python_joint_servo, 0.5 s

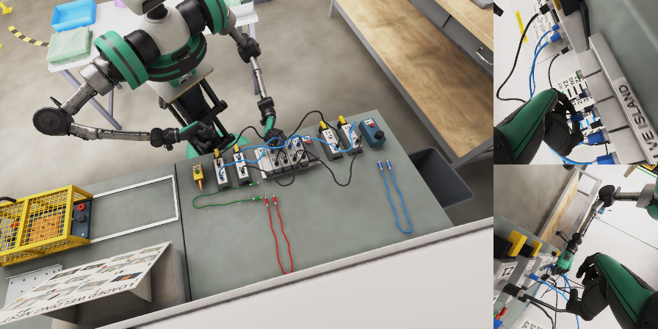R joints 4 87 -43 135 40 13 -67, 370 -127 181, 91 33 -26, -35 94 0, 12, tips 17 28 107, 17 66 108, 6 43 74, -10 40 66, -21 39 59. L joints 13 30 -36 96 11 -1 -57, 569 85 102, 98 5 -19, -7 99 -14, 2, tips 17 -34 106, 18 -58 108, 6 -45 63, -11 -43 56, -22 -42 51. Torso joints 334. Base. Camera 900 -344 992, -38 26 -89, 69 71 -9
right.servo_j([0.076, 1.513, -0.756, 2.364, 0.704, 0.232, -1.162])
right.gripper.move(0.012)
right.move_thumb(0.017, 0.028, 0.107)
right.move_index(0.017, 0.066, 0.108)
right.move_middle(0.006, 0.043, 0.074)
right.move_ring(-0.010, 0.040, 0.066)
right.move_little(-0.021, 0.039, 0.059)
left.servo_j([0.232, 0.526, -0.637, 1.669, 0.194, -0.010, -0.999])
left.gripper.move(0.002)
left.move_thumb(0.017, -0.034, 0.106)
left.move_index(0.018, -0.058, 0.108)
left.move_middle(0.006, -0.045, 0.063)
left.move_ring(-0.011, -0.043, 0.056)
left.move_little(-0.022, -0.042, 0.051)
torso.move(0.334)
base.move(0.000, 0.000, 0.000)

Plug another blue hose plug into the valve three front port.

right.gripper.move(0.011)
left.servo_j([0.233, 0.521, -0.641, 1.636, 0.208, 0.036, -0.984])
left.gripper.move(0.000)
left.move_thumb(0.018, -0.042, 0.102)
left.move_index(0.020, -0.049, 0.104)
left.move_middle(0.007, -0.045, 0.063)
left.move_ring(-0.011, -0.044, 0.055)
